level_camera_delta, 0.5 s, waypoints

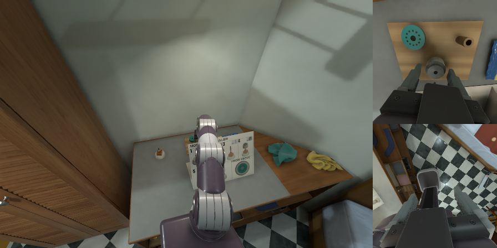R 397 493 -155, 0 100 0, 22 0 -98, 94. L 105 820 664, 0 100 0, 100 0 -7, 67. Base. Head 77 43. Camera 873, 0 68 73, 100 0 0

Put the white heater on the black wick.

R500500500 L500525499500500500500 B500500500
